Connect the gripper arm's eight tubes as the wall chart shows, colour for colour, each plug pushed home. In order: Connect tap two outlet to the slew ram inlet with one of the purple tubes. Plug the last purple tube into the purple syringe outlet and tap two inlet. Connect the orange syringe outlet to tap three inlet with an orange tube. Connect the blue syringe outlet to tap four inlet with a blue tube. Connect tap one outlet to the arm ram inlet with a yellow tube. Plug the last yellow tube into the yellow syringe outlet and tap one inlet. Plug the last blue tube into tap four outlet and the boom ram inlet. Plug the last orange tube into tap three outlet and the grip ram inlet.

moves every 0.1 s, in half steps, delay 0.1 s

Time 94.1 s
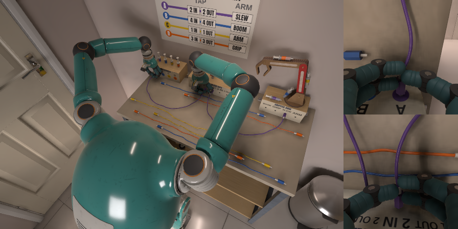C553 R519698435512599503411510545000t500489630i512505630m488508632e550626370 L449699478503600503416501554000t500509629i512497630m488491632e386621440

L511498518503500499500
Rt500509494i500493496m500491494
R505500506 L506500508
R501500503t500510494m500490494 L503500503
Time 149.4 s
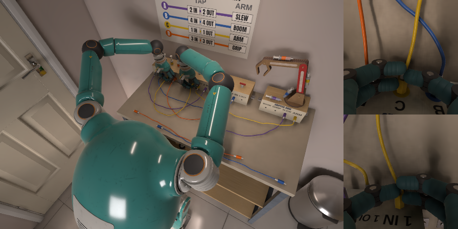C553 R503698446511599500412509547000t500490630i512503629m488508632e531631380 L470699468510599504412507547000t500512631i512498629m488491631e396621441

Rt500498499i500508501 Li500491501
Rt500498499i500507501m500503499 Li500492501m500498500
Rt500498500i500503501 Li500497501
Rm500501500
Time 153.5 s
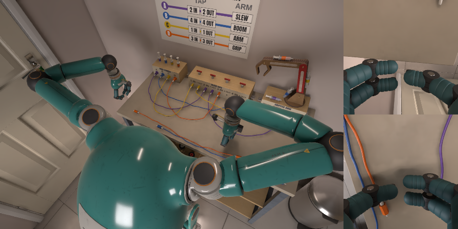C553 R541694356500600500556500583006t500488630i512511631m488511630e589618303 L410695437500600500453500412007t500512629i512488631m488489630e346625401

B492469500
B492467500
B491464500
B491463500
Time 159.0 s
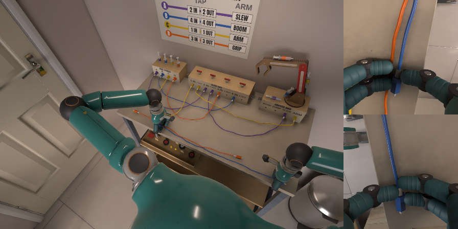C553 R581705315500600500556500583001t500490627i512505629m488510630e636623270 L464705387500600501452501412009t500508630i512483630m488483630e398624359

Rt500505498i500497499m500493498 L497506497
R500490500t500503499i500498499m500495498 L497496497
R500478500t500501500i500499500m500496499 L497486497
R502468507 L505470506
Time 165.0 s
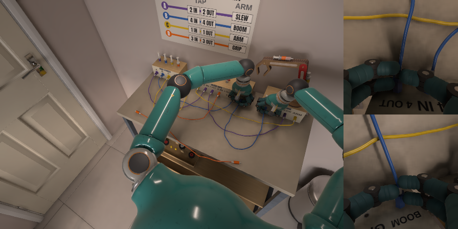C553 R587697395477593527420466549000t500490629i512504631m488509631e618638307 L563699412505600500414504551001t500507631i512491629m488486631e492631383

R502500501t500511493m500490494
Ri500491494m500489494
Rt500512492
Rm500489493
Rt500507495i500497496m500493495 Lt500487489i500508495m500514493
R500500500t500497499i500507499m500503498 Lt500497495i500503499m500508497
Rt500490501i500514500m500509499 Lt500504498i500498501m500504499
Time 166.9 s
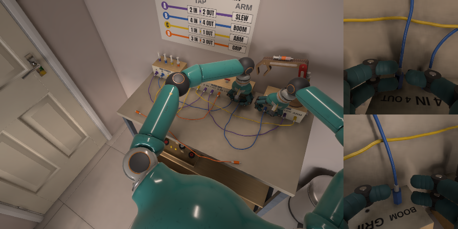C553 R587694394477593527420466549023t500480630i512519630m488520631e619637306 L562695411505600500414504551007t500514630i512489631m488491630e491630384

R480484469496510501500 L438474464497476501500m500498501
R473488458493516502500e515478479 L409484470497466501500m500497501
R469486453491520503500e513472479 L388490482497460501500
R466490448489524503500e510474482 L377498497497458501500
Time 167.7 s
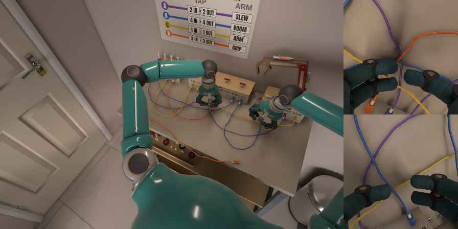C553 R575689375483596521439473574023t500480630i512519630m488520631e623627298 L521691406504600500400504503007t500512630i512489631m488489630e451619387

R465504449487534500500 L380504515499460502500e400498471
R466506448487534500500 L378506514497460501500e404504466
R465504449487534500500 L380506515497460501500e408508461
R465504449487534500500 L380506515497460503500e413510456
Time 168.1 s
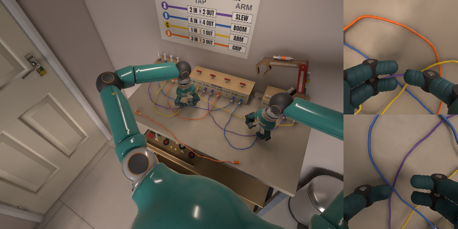C553 R568690363487598516460481590023t500480630i512519630m488520631e623623297 L494692409503600500404503473007t500512630i512489631m488489630e428619381

R464506449488534498500 L380506515499460504500e419510452
R464506447488536498500 L378506514499460502500
R466504448488536498500 L380506515499462502500
R465504449489534496500 L380506515499460502500
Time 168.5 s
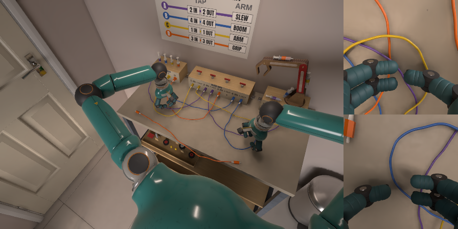C553 R560692352492599510485489598023t500480630i512519630m488520631e621620298 L468693413502600500416502446007t500512630i512489631m488489630e410621370

R465506449489534496500 L380504515499460502500
R465506449489534496500e481480513 L380504515499460502500
R467504450491534495500 L384506516499462502500
R471504458493530496500 L400506513499466502500
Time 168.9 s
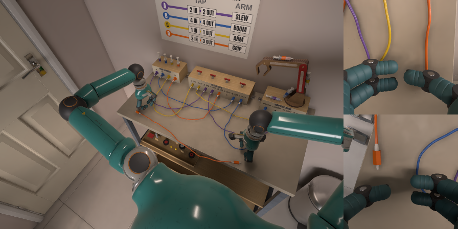C553 R553693340497600504510497599023t500480630i512519630m488520631e618616300 L442694416501600500436501423007t500512630i512489631m488489630e397624358

R477504466493524496500 L423504512499474502500
R484504476494516498500 L450502507499484502500
R492502487498508499500 L469500505500490500500
R497500495500504500500 L485500502
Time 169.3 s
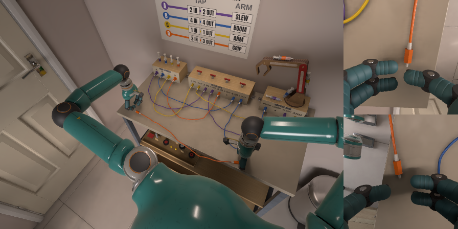C553 R549694334500600500526500597023t500480630i512519630m488520631e614614303 L427695417500600500450500414007t500512630i512489631m488489630e393624352

L496500501
hold
hold
hold
L509510492t500504500i500496500m500496500
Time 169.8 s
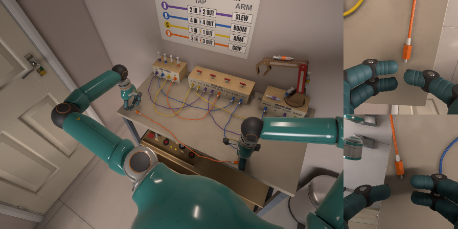C553 R549693333500600500527500596023t500480630i512519630m488520631e614614303 L426695418501600500451500413007t500512630i512489631m488489630e393624352

R496504501 L515520484t500508500i500492500m500492500
R481524507500492500500 L519526481499502502500e495510496
R467544511500486500500 L519526481e498506499
R468548509 L519530485e498504499
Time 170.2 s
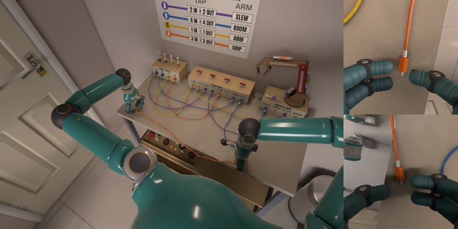C553 R546697334500600500523500597023t500480630i512519630m488520631e613615305 L429699414500600500450500414020t500519630i512482631m488482630e392625351

R475540505 L517534486e501500503
R487528502 L513524493
R497518501 L503516497
L500508500
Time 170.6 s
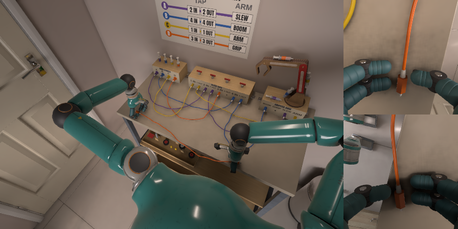C553 R542705335500600500521500598023t500480630i512519630m488520631e608620312 L432705412500600500450500414022t500520630i512481631m488481630e393625352

hold
hold
Rt500506500i500496500m500495500 Lt500494500i500505500m500505500
hold
Ri500496501m500495500 Li500505500m500505500
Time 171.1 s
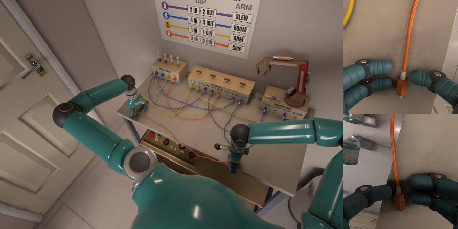C553 R542705335500600500521500598018t500482630i512518630m488518631e608621312 L432705412500600500450500414018t500518630i512483631m488483630e393625353

Rt500503500i500495500m500495500 Lt500497500i500505500m500505500
Rt500502500i500495500m500495500 Lt500497500i500505500m500505500
Rt500503500i500495500m500495500 Li500505500m500505500
Rt500503500i500495500m500495500 Lt500502500i500505500m500499500
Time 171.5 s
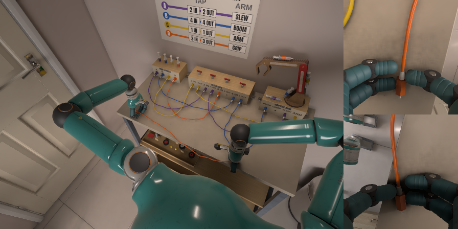C553 R542705335500600500521500598009t500486630i512512630m488512631e608621312 L432705412500600500450500414009t500514630i512489631m488488631e393625353

Rt500498500i500495500m500500499 Li500505500
Ri500495500 Li500505500
Rt500500499i500498500m500499499 Lt500496498i500502499m500504499
Rt500508496i500496497m500493497 Lt500489495i500505496m500509496
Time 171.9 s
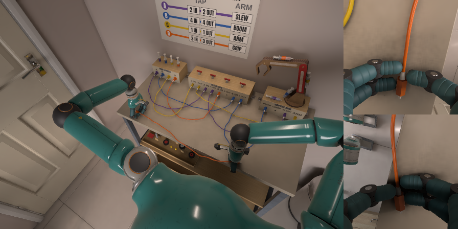C553 R542705335500600500521500598007t500485630i512507631m488512630e608621312 L432705412500600500450500414008t500516629i512494631m488487630e393625353

Rt500514492i500492494m500488494 Lt500484491i500509493m500513493
Rt500512493i500493495m500490495 Lt500489494i500507495m500510495
Rt500507497i500496498m500493497 Lt500493496i500504497m500509496
R498496499t500504498i500498499m500495498 L500496500t500496498i500502499m500507497
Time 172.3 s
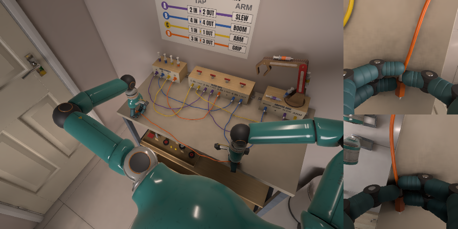C553 R542705335500600500521500598001t500490628i512505629m488510630e608621312 L432705412500600500450500414000t500510627i512496629m488489630e393625353

R498484499t500501500i500500501m500496499 L500486500t500498500i500501500m500505499
R503472503500496500500t500502500i500499500 L508468500501508498500t500499500i500500501m500504499
R513464510500490500500 L527452500501520498500i500501500m500504499
R525460520500484500500 L554448500501532498500
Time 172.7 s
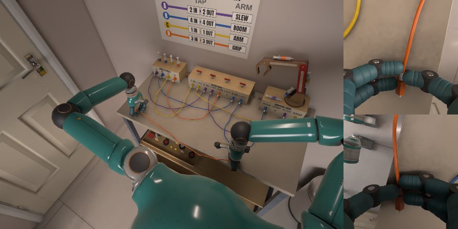C553 R542701336500600500518500598002t500489629i512506631m488510631e609619311 L433701412500600500446500416002t500511629i512495630m488489631e393625352

R535456530500476500500 L586458500501540498500
R543460538502470501500e520486475 L605472499501544498500
R549474545502466501500 L613486500499544497500
R554486548502464501500 L615494500499542497500
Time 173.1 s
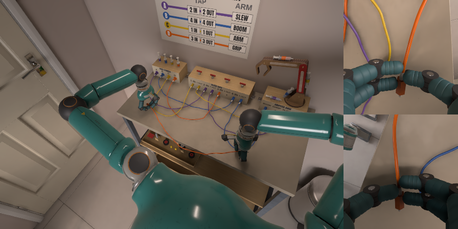C553 R550692343500600501499499600002t500489629i512506631m488509631e613616306 L452693412502600500424502435002t500511629i512495630m488490631e397624358

R556494549502464501500 L613498500501542498500
R556496549503462499500 L613496500501542496500
R556496549503462499500 L614494498501542496500e572488552
R556496549503462499500 L614494498501542496500e579482548
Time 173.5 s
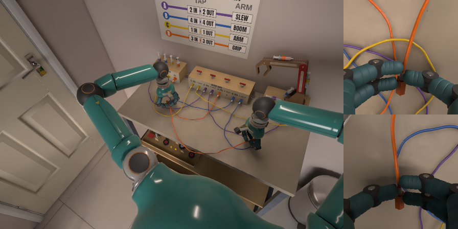C553 R562691353499600502472498596002t500489629i512506631m488509631e617619303 L477692412504600499407503462002t500511629i512495630m488490631e411622371

R556496549504462499500 L613494500501542496500
R556496549504464499500e504510499 L613496500501542496500
R556496549503464499500e501510503 L613496500503542497500
R554496548503462499500e498510506 L613496500503542497500
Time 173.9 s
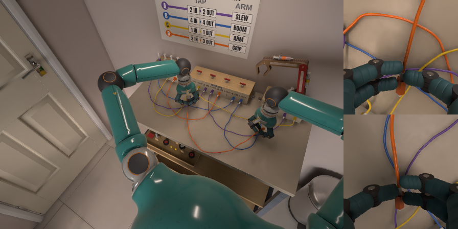C553 R574690364498600503447496585002t500489629i512506631m488509631e619622302 L502691412505600499400505493002t500511629i512495630m488490631e430619382

R553496550504462499500t500503498 L615494500504542495500
R556500549504462499500 L615498500504542495500
R554510548503462499500 L613502502503544497500e598510514
R546520541503466497500 L599514504503542497500t500497499m500504498e592512508
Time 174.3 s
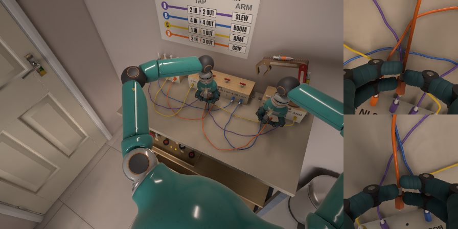C553 R586690375497600505426494567002t500489629i512506631m488509631e619625304 L527691412507600498404508525002t500511629i512494631m488490631e450620387

R532526531503472497500m500496499 L575526507504538495500
R522528517503480499500 L550532507503532497500
R513516512503488499500 L529522507503522497500
R506510506503494499500m500496498 L514514502
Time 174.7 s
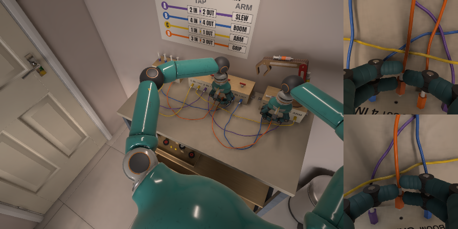C553 R592695381497600506415494552002t500489629i512506631m488509631e617630306 L542696414509600498414509550002t500511629i512494631m488490631e467624389

L506506502501504498500
hold
R500500500500500500500
hold
L498500499
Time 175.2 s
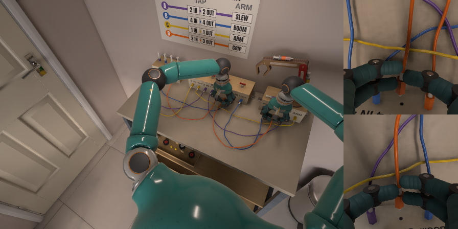C553 R593696382497600506414494550002t500489629i512506631m488509631e617631307 L543697414510599498416509553002t500511629i512494631m488490631e468626389

hold
hold
R505506510506498495500 L506504508505496497500
R509510518513496492500 L510508516508492496500
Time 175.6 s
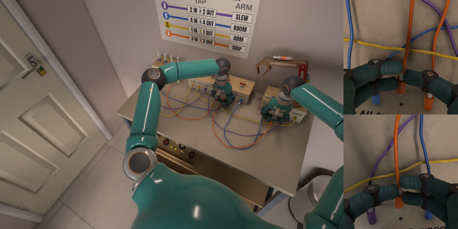C553 R593696382497600507414494550002t500489629i512506631m488509631e617631307 L543697414510599499415509552002t500511629i512494631m488490631e468626389

R511512520513494492500 L507510517506492495500
R510508516511496493500 L508508515506494495500
R507506513 L507506513
R505502510503500499500 L505502510
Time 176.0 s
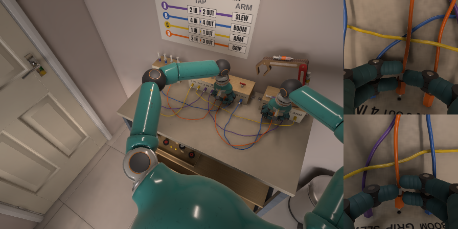C553 R595698386503599515412495547002t500489629i512506631m488509631e618632306 L545699418513599504413510549002t500511629i512494631m488490631e468627389

R506500508 L506500508
R506500508 L506500508
R506500508 L506500508
R505500510 L505500510
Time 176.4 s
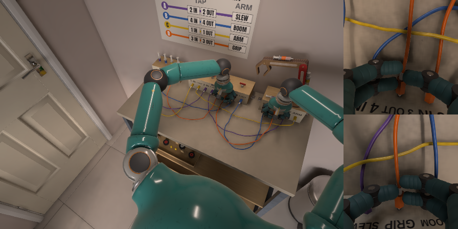C553 R596698388503599516412495547002t500489629i512506631m488509631e617632307 L546699419513599504413510549002t500511629i512494631m488490631e470628389

Lm500504498
hold
R505500506
hold
L504500508
R506502508t500504498i500497498m500496498 L505500510
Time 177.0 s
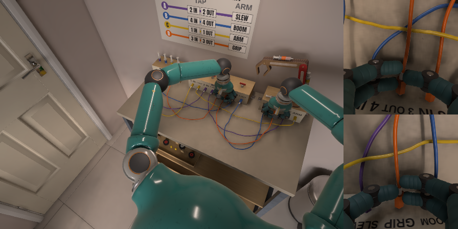C553 R596698388503599515412495547002t500489629i512506631m488509631e616633308 L546699420513599504413510549002t500511629i512494631m488490631e471628389

R508502513 L507500513
R510500516t500505498i500496498m500495498 L508500515
R510500516t500503498i500497498m500496498 L511500518
R510500516
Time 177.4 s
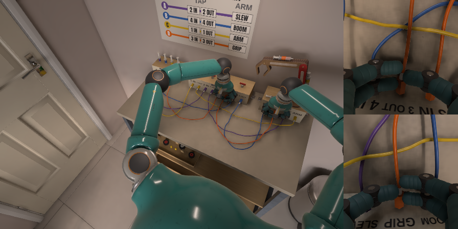C553 R597698389503599515412495547001t500489629i512506631m488509631e616633308 L546699420513599504413509549002t500511629i512494631m488490631e472629389

Rt500504498
R503500505t500505498i500497498m500495498 L502502507
R500500500 L499502504
Rt500506497i500496497m500494497 L499502502
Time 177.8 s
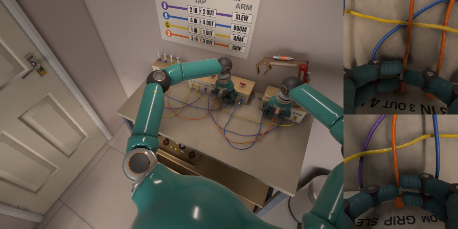C553 R597698389503599516412495547001t500489629i512506631m488509631e616633309 L547699421513599504413509548002t500511629i512494631m488490631e472629389

Rt500506497
Ri500495497m500493496
Rt500507496
Ri500495497
Rt500505497i500497498m500495497 Lt500498499i500501499m500503499
Rt500501499i500502499m500499498 L499500502t500499500i500497500m500500499
Rt500499500i500505500m500502499 Lt500501501i500495500m500499500
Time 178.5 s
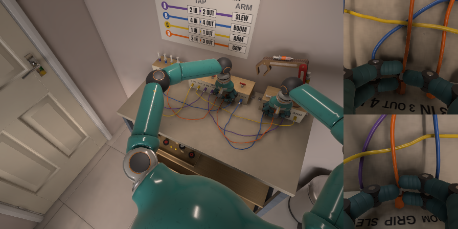C553 R597698389503599516412495547001t500490629i512506631m488509631e616633308 L547699421513599504413510548002t500511629i512494631m488490631e472629389

Rt500498501i500505500
Ri500504500m500502500 L499502502t500501500i500497500
Ri500502500 Lt500501500e501492498
R498500499 L500500500m500500499
